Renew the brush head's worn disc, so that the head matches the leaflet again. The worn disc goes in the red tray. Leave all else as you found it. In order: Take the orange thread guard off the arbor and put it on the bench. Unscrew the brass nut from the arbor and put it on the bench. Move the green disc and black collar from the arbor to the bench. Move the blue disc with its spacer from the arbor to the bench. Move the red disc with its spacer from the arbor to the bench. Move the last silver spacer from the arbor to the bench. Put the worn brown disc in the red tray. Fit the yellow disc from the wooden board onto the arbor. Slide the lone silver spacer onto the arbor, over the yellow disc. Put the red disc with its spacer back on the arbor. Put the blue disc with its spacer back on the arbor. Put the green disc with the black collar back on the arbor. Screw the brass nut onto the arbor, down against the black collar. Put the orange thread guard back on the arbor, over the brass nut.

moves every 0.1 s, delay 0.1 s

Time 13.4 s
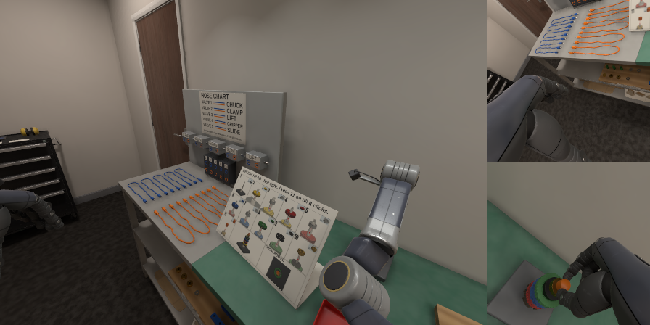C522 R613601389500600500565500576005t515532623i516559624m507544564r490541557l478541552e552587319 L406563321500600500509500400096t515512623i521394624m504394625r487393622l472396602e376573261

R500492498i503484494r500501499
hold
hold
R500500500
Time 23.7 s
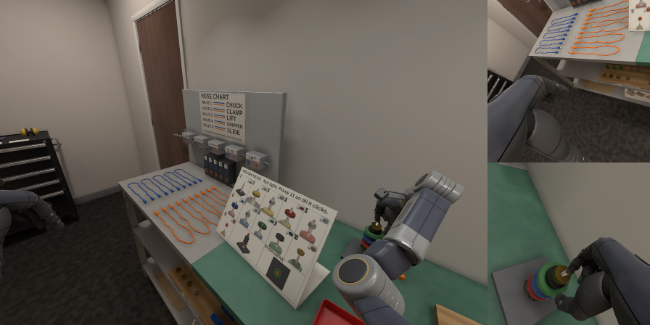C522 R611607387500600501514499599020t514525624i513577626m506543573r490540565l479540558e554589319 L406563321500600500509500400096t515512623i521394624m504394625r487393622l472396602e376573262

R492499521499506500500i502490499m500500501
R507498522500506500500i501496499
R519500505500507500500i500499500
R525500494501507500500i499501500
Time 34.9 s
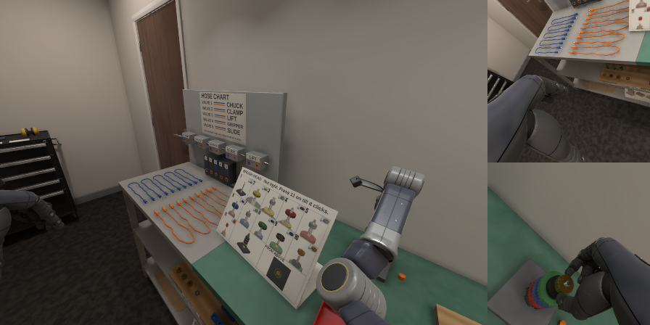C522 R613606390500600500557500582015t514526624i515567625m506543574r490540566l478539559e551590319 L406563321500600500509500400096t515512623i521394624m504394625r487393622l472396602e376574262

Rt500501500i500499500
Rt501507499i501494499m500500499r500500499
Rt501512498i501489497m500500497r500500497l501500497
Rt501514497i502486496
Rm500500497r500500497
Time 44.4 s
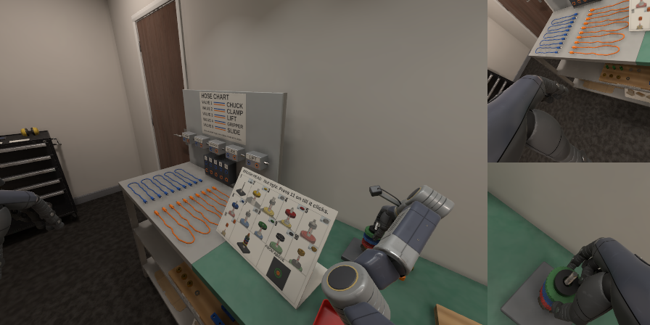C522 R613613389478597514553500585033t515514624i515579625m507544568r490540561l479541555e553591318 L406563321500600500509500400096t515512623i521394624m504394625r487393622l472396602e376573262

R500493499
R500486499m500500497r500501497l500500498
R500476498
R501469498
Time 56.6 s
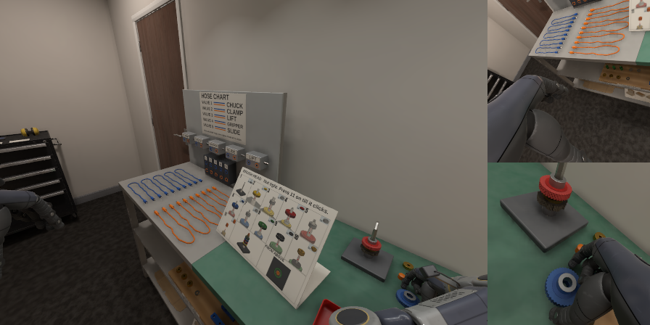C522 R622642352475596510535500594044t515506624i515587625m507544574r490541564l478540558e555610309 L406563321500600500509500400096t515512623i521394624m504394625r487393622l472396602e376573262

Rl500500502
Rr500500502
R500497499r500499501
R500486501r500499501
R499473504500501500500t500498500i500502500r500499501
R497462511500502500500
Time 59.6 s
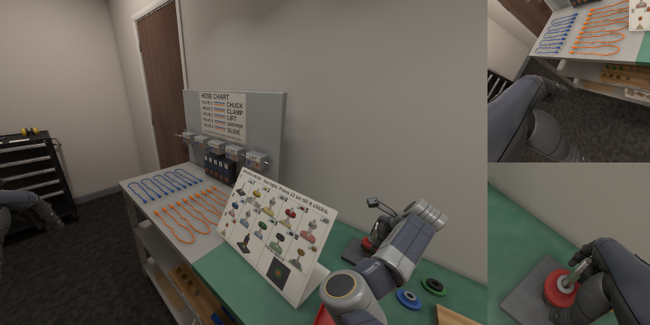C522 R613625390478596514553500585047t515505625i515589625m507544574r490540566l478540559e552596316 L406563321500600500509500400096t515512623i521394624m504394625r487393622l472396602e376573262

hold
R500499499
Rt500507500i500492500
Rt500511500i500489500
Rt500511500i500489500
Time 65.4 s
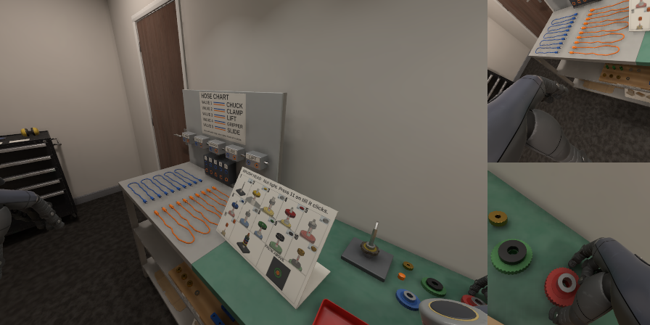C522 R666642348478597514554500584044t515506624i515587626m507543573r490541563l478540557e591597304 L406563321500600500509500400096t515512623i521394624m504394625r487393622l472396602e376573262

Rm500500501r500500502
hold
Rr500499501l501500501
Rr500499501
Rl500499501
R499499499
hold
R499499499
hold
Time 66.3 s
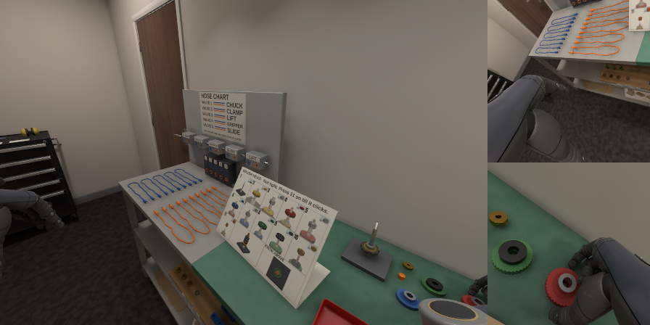C522 R666642348478597514554500584044t515506624i515587626m507543574r490540566l478539560e591597304 L406563321500600500509500400096t515512623i521394624m504394625r487393622l472396602e376573262

hold
R498486500
R495472503t500504500i500496500
R487462509
R478458515t500504500i500496500e482484517
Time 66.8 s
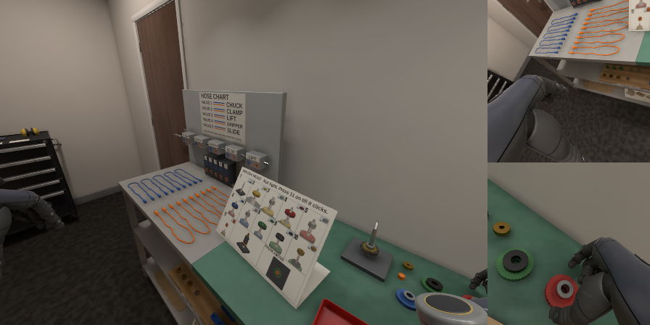C522 R663632350478597514554500584040t515508624i515584626m507543574r490540566l478539560e588594307 L406563321500600500509500400096t515512623i521394624m504394625r487393622l472396602e376573262

R470461522t500504500i500495500e477486518
R466467525t500504500e474491516
R464472527t500504500
R462475528i500497500
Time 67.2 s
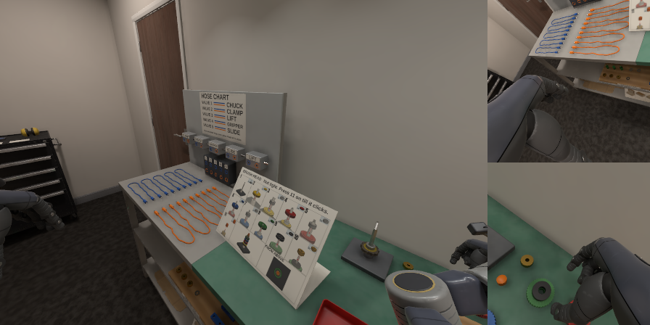C522 R651618359478597514554500584034t515512624i515580626m507543574r490540566l478539560e580590313 L406563321500600500509500400096t515512623i521394624m504394625r487393622l472396602e376574262

R461477529t500505500i500494500m500500497r500500498l501501498
R461478530t500501500i500501500m500500501r500500501l501500500
R461478530r500500501
R461479529t500498500l500500501
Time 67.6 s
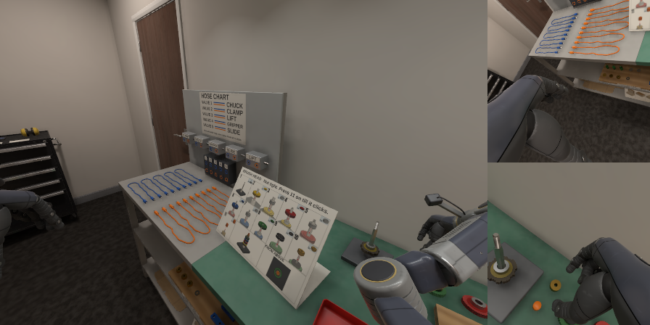C522 R632607375478597514554500584030t515515624i515578626m507543574r490540566l479539559e565587318 L406563321500600500509500400096t515512623i521394624m504394625r487393622l472396602e376573262

R461479529i500501500e475489506
R462480528e477486506
R469483523e483489504
R478488516e490494502
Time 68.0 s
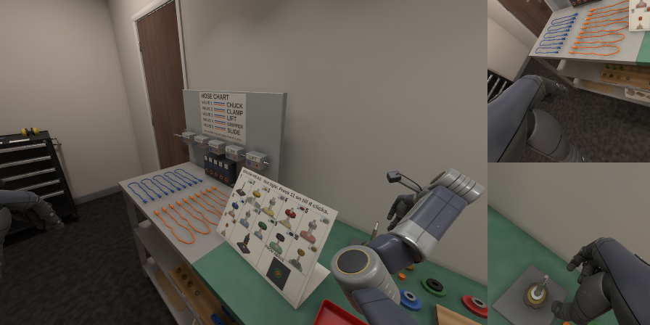C522 R616598387478597514554500584032t515514624i515579626m507543575r490540566l479539560e555582321 L406563321500600500509500400096t515512623i521394624m504394625r487393622l472396602e376574262

R489493508
R497498502
hold
hold
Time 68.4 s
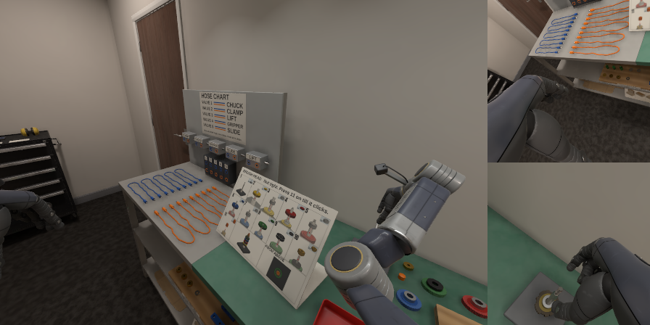C522 R612597390478597514554500584032t515514624i515579626m507543575r490540566l479539560e554581321 L406563321500600500509500400096t515512623i521394624m504394625r487393622l472396602e376573262

hold
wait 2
R502500498
hold
hold
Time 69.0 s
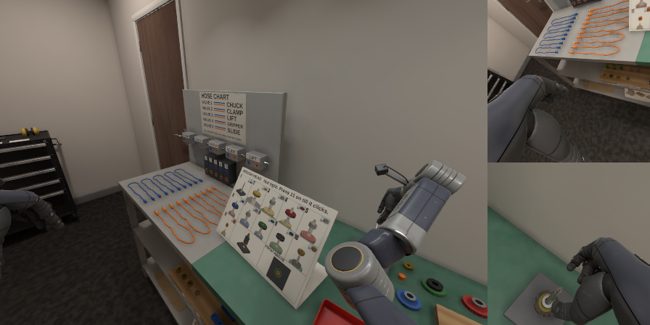C522 R613597389478597514554500584032t515514624i515579626m507543575r490540566l479539560e554581321 L406563321500600500509500400096t515512623i521394624m504394625r487393622l472396602e376573262

hold
R499511499t500505500i500495500
R499525500
R500538500t500505500i500495500
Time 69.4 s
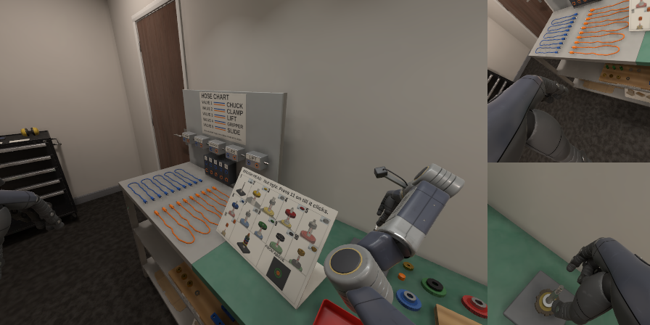C522 R613603390478597514554500584027t515518625i515576626m507543575r490540566l479539560e554585320 L406563321500600500509500400096t515512623i521394624m504394625r487393622l472396602e376573262

R501545499t500501500i500499500
R501546499t500504499i500494499m500500499r500500499
R500543499t500502500i500498500r499500500e495520493
R499532499t500504499i501495499r500500499
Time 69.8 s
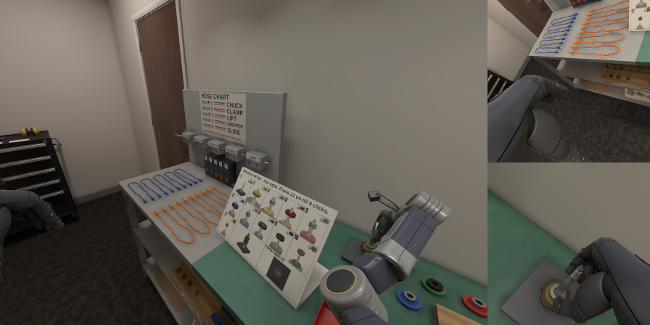C522 R613620390478597514554500584022t515521624i515572625m507543574r490540566l479539560e552593317 L406563321500600500509500400096t515512623i521394624m504394625r487393622l472396602e376573262

R499519499t500501500i500501500r500500501
R500508499
R501502499
R501500498
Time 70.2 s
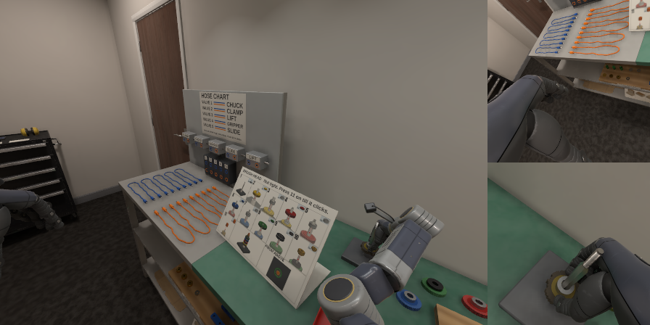C522 R613628390478597514554500584020t515522624i515572625m507543574r490540566l479539560e551597316 L406563321500600500509500400096t515512623i521394624m504394625r487393622l472396602e376573262

Rt500503500i500497500
Rt500506500i500493500
Rt500504500i500496500r500500499
Rt500501500
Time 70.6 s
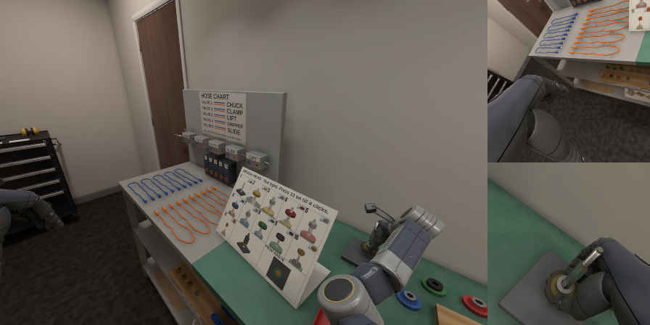C522 R613628390478597514554500584014t515526624i515567625m507543574r490540566l479539560e551598316 L406563321500600500509500400096t515512623i521394624m504394625r487393622l472396602e376573262

Rt500503500i500496500
hold
Rt500501500i500501500
Rt500504499i501496499
Rt500509497i501490497m500500497r500500497l500500497
Rt501513497i502485496l501500497
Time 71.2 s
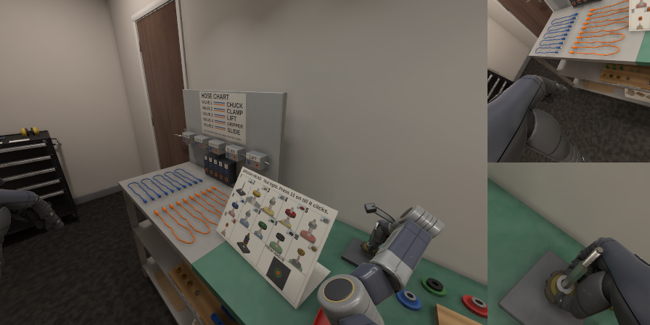C522 R613628390478597514554500584012t515528624i515567625m507543574r490540566l479539559e551598316 L406563321500600500509500400096t515512623i521394624m504394625r487393622l472396602e376573262

Ri502487496m500500497r500500497
R500498499t501513497i502487496m500500497r500500497l501501498
R500491499m500500497l500500498
R500481499t501514496m500500497r500500497l500500498
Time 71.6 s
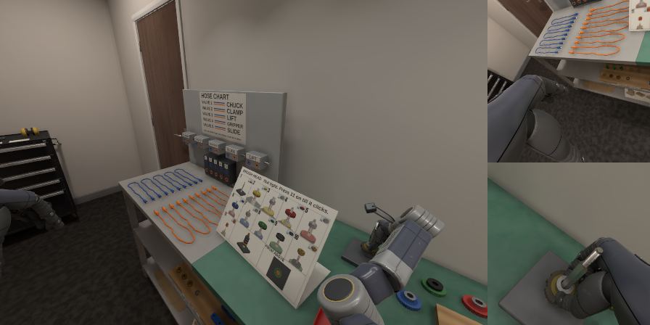C522 R613626390478597514554500584011t515528624i516565625m507543569r490540561l479540555e551597316 L406563321500600500509500400096t515512623i521394624m504394625r487393622l472396602e376573262

R501469499m500500497r500500497l500500498
R501460499
R500457499m500500497r500501498l500501498
R500457499e504475507
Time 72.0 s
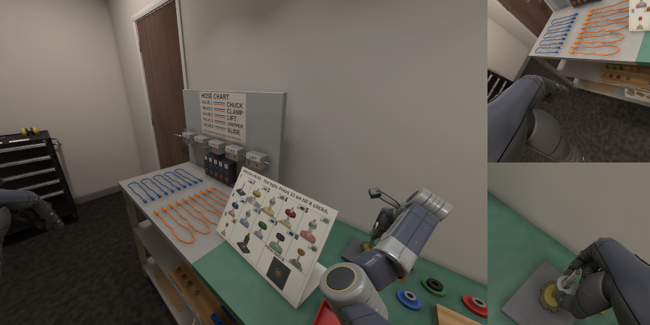C522 R613610390478597514554500584011t515528624i515565625m507544566r490540558l479540553e553590319 L406563321500600500509500400096t515512623i521394624m504394625r487393622l472396602e376573262

R500462499e504476506
R500470499m500501498r500501499l500501499e505482504
R501484498e503490502
R501495499
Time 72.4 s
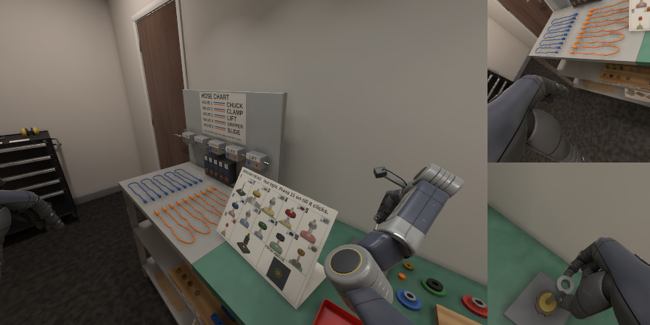C522 R613598390478597514554500584011t515528624i515565625m507544563r490541557l478541552e554583321 L406563321500600500509500400096t515512623i521394624m504394625r487393622l472396602e376574262

Rr499501499l500501499
R500500499
R499498498
R497492494500496500500
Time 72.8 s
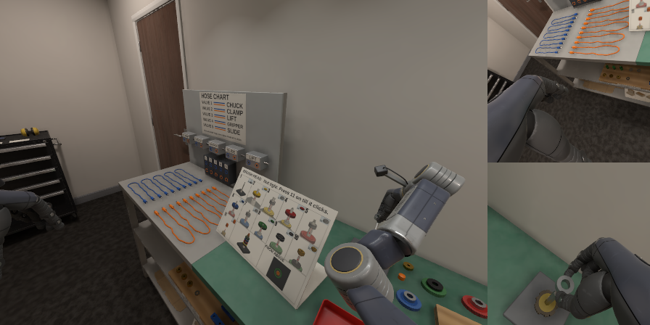C522 R613598389478597514554500584011t515528624i515565625m507545563r490542556l478542551e554582321 L406563321500600500509500400096t515512623i521394624m504394625r487393622l472396602e376574262

R494487489500492500500
R490489482500489500500
R486495478500485500500
R484501476500483500500
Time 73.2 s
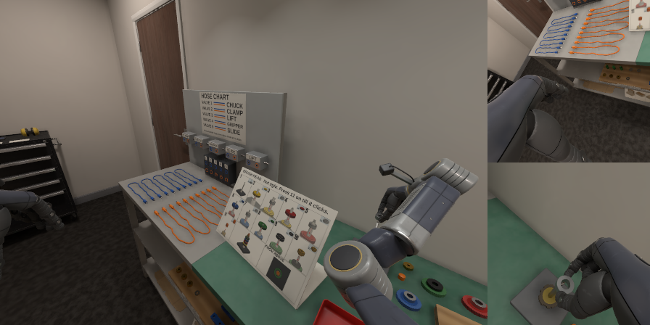C522 R609594384477597511542500591011t515528624i515565625m507545563r490542556l478542551e553581321 L406563321500600500509500400096t515512623i521394624m504394625r487393622l472396602e376574262

R484504475500482501500
R484510475500482501500
R484516475500482500500
R485527477499484500500
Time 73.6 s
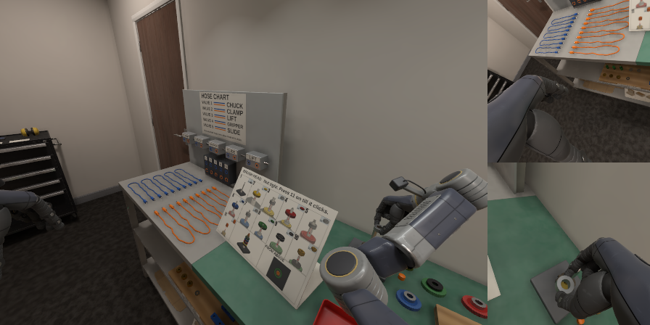C522 R602597373475597505516499599011t515528624i515565625m507545563r490542556l478542551e552584320 L406563321500600500509500400096t515512623i521394624m504394625r487393622l472396602e376574262

R487538480499486501500e493523493
R490545485500489501500e492526491
R494548490500493500500e493526490
R498550494500496500500
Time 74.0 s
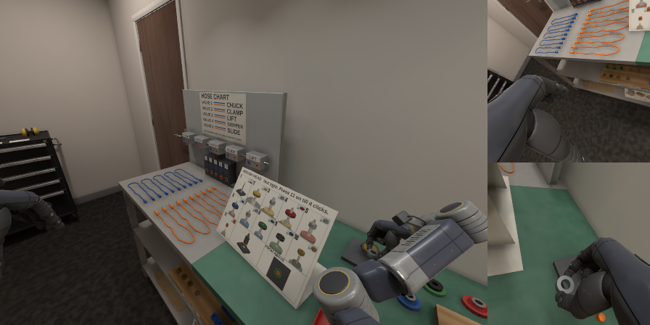C522 R596615365474597500497500600011t515528624i515565625m507545563r490542556l478542551e549594317 L406563321500600500509500400096t515512623i521394624m504394625r487393622l472396602e376574262

R499549497
R500545498
R500538498
R500526499500500500500
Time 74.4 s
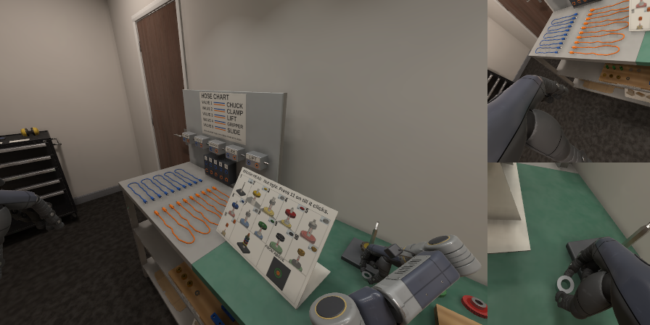C522 R596638364474597499495500600011t515528624i515565625m507545563r490542556l478542551e546607310 L406563321500600500509500400096t515512623i521394624m504394625r487393622l472396602e376573262

R500516499t501510498i501491498r500501500e498503498
R501507499t500503499i500497499e498500500
Rt500499500i500501500r500499500
Rt500498500i500502500r500499500
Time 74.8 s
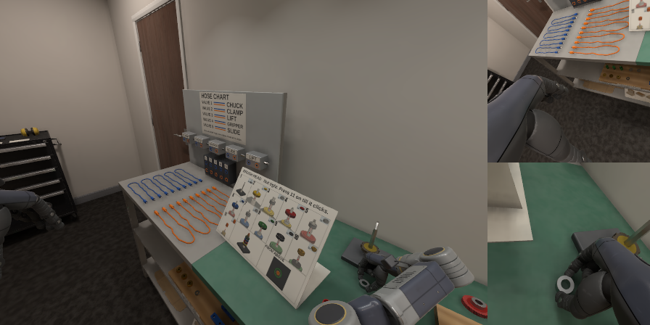C522 R596642364474597499495500600013t515527624i515566625m507545563r490542556l478542551e546608310 L406563321500600500509500400096t515512623i521394624m504394625r487393622l472396602e376573262

Rt500497500i500503500
Rt500496500i500504500
Ri500503500m500500501l500500501
Rt500497500i500502500m500499505r500498503l500499501
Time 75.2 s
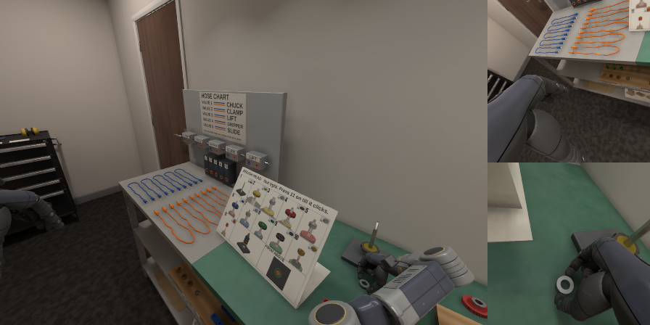C522 R596642364474597499495500600019t515523624i515570625m507545563r490542556l478542551e546608310 L406563321500600500509500400096t515512623i521394624m504394625r487393622l472396602e376573262

R500500499i500501500m500499506r500499506l500498503
Ri500501500m499500506r500499505l501498506
Rm499500506l501499503
Rm500500505r500500502l501498503
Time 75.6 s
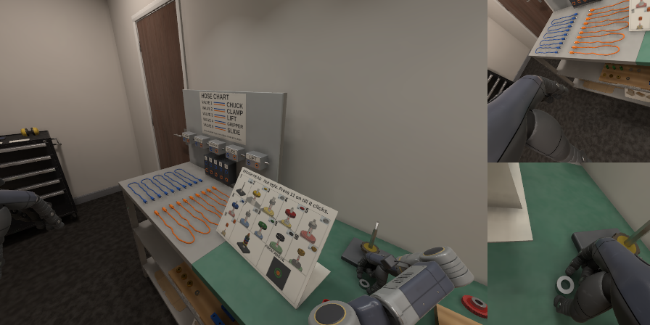C522 R596642364474597499495500600021t515522624i515572625m506544570r490540562l478540556e546608310 L406563321500600500509500400096t515512623i521394624m504394625r487393622l472396602e376573262

Rr500500502l501499503
R501497499m500500502r500500502
R501486499r500500502
R500473499r500500502l500500501
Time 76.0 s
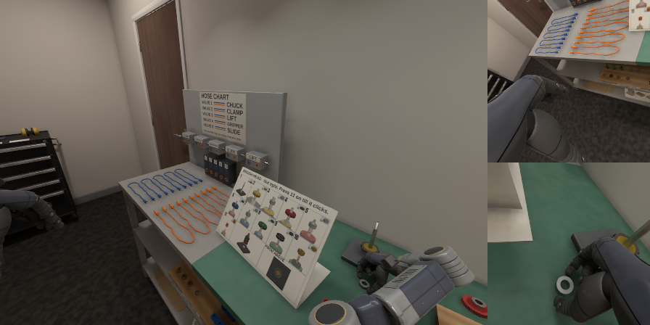C522 R596639364474597499495500600021t515522624i515572625m506543574r490540564l479539559e546607310 L406563321500600500509500400096t515512623i521394624m504394625r487393622l472396602e376573262

R500459499
R501449500
R502446501500502500500e505472514
R504447504500504500500t500495500i500505500e506468514
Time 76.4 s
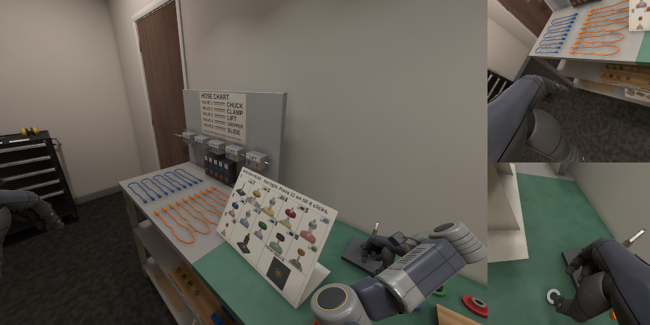C522 R596622365474597499495500600021t515522624i515572625m506543574r490540566l479539559e547601314 L406563321500600500509500400096t515512623i521394624m504394625r487393622l472396602e376573262

R507448509500507500500t500487500i500513500e508467513
R511452514500511500500t500484500i500516500
R515463519500514501500
R517474523500517500500
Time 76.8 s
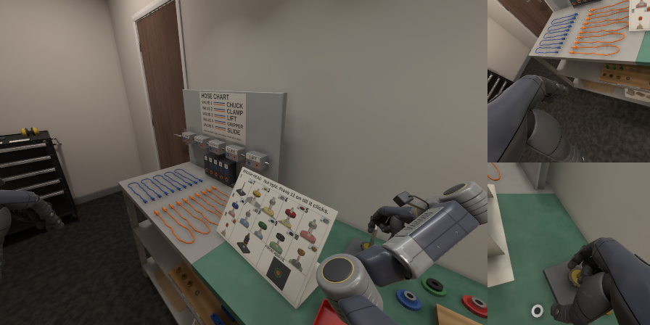C522 R601598371474597503512500599044t515507624i515588625m506543574r490540566l479539559e551585320 L406563321500600500509500400096t515512623i521394624m504394625r487393622l472396602e376573262

R518484524500518500500
R517492524500519500500t500499500
R517497524501519500500
R516500523501517499500
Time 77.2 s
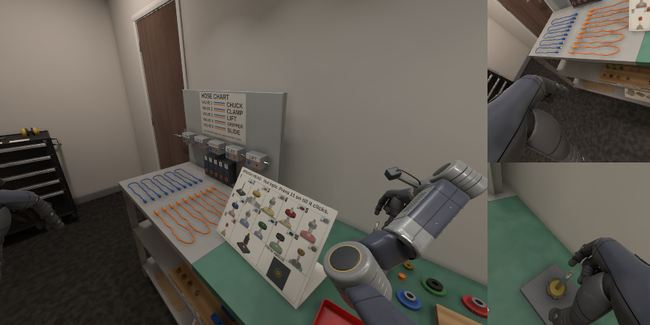C522 R608594383476596510539500592047t515504624i515589625m506543574r490540566l479539559e554581321 L406563321500600500509500400096t515512623i521394624m504394625r487393622l472396602e376573262

R514506518501514499500
R510511513501511500500
R505509507500506500500
hold
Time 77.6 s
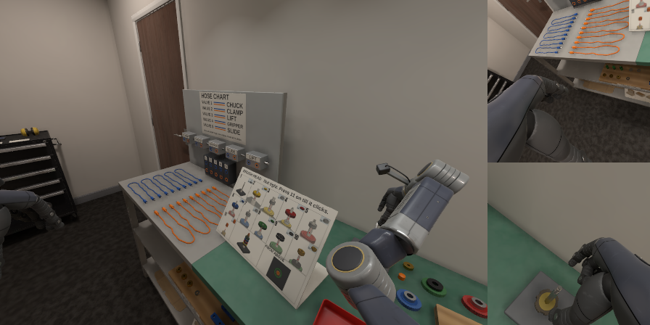C522 R613597389478596514553500585047t515504624i515589625m506543574r490540566l479539559e555581321 L406563321500600500509500400096t515512623i521394624m504394625r487393622l472396602e376573262

hold
hold
hold
R500509499
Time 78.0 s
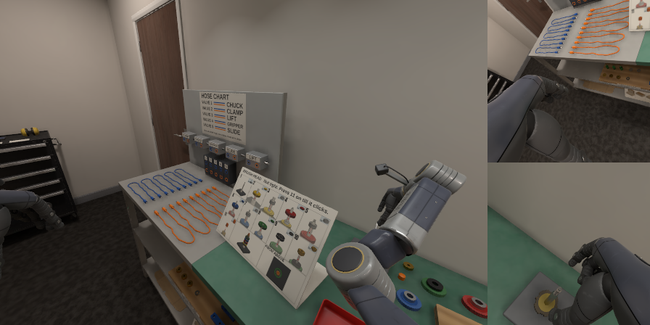C522 R613597389478597514554500584047t515504624i515589625m506543574r490540566l479539559e555582321 L406563321500600500509500400096t515512623i521394624m504394625r487393622l472396602e376573262

R500520499
R500531499e494516496
R500538499e493519495
R501542499e495521494
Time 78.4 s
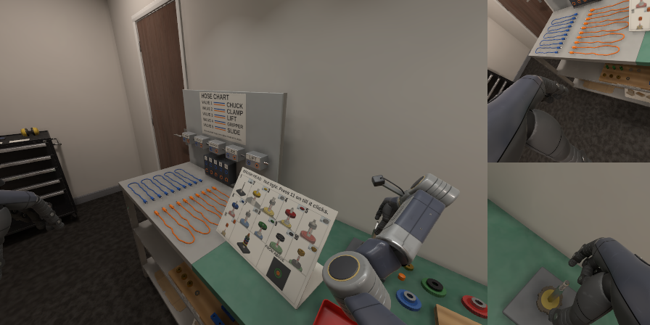C522 R613610389478597514554500584047t515504624i515589625m506543574r490540566l479539559e553589319 L406563321500600500509500400096t515512623i521394624m504394625r487393622l472396602e376574262

R500543499
R500539499
R500533499
R501524499
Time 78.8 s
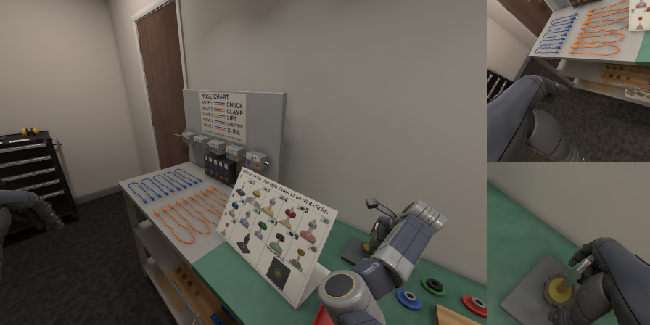C522 R613626389478597514554500584047t515504624i515589625m506543574r490540566l479539559e551596317 L406563321500600500509500400096t515512623i521394624m504394625r487393622l472396602e376574262

R500515499
R500506499
R500501499
hold
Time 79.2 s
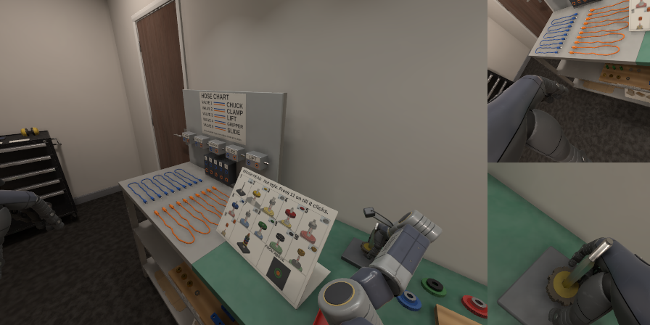C522 R613632390478597514554500584047t515504624i515589625m506543574r490540566l479539559e551599315 L406563321500600500509500400096t515512623i521394624m504394625r487393622l472396602e376574262

Rt500505500i500495500
Rt500513500i500487500
Ri500487500
Rt500511500i500489500
Rt500503500i500496500
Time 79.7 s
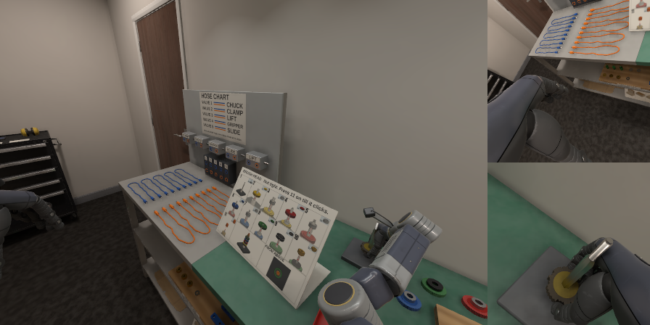C522 R613632390478597514554500584034t515513624i515580626m506543574r490540566l479539559e551599315 L406563321500600500509500400096t515512623i521394624m504394625r487393622l472396602e376574262

Rt501512499i501488499m500500497r500501498l500501498
Rt502521497i503479496r500500497l501500497
Rt502522496i503478495m500500497r500500497l501500497
Rt502524496i503475495m500500497r500500497l501501497
Rt502525495i502476495m500500497r500500497l501500498
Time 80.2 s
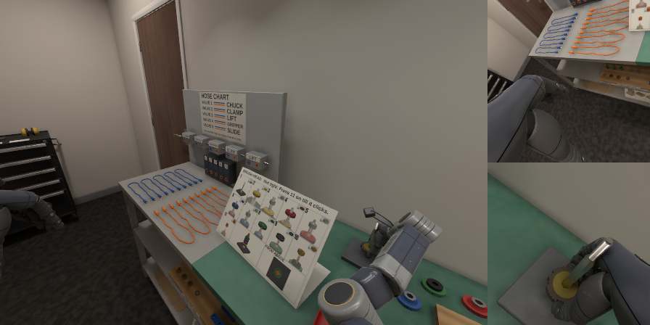C522 R613632390478597514554500584033t515513624i516578625m506543570r490540562l479539556e551599315 L406563321500600500509500400096t515512623i521394624m504394625r487393622l472396602e376574262

Rm500500497r500500497l500500498
Rm500500497r500500497l500500498
hold
R500498499m500500497r500501498l500501498
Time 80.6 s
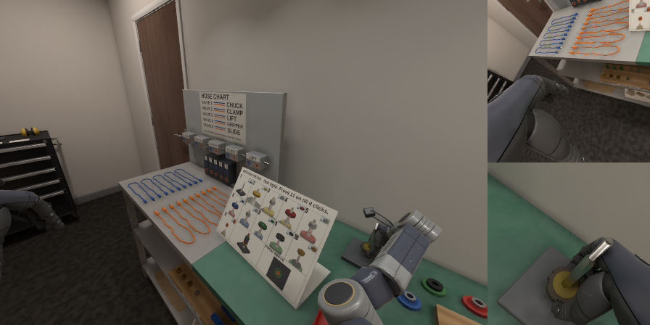C522 R613632390478597514554500584032t515514624i515579625m506543566r490540559l479540553e551599315 L406563321500600500509500400096t515512623i521394624m504394625r487393622l472396602e376574262

R500493499
R501485499
R501475499m500501498r500501499l500501499
R500467499
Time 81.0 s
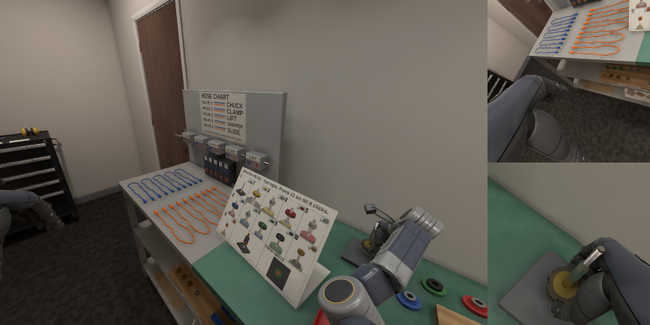C522 R613625390478597514554500584032t515514624i515579625m506544564r490541557l478541552e552597316 L406563321500600500509500400096t515512623i521394624m504394625r487393622l472396602e376574262

R500463499e501479508
R500461499r499501499
R500461499
R501463498
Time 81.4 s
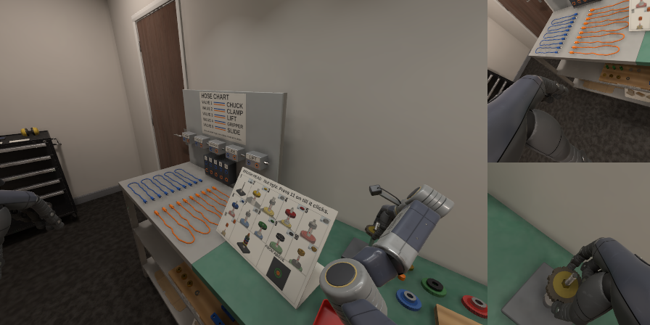C522 R613609390478597514554500584033t515514624i515579625m506544563r490542556l478541551e553588319 L406563321500600500509500400096t515512623i521394624m504394625r487393622l472396602e376573262

R500468499
R500476499
R501487499
R501495499
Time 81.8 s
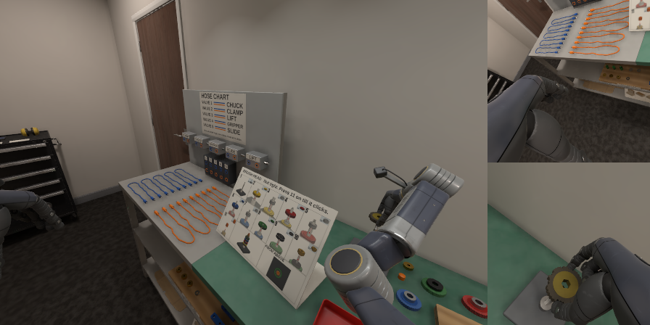C522 R613598390478597514554500584033t515514624i515579625m506544563r490542556l478541551e554583321 L406563321500600500509500400096t515512623i521394624m504394625r487393622l472396602e376573262

hold
hold
hold
B492501496
B479503490
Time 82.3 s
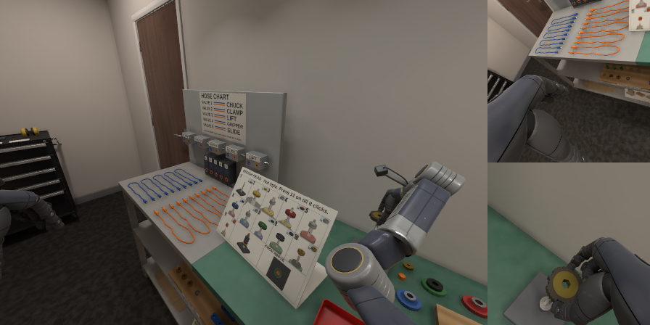C522 R613598389478597514554500584033t515514624i515579625m506544563r490542556l478541551e555582319 L406563321500600500509500400096t515512623i521394624m504394625r487393622l472396602e376573260

B466505483
B455507477
B446508473
B442509472
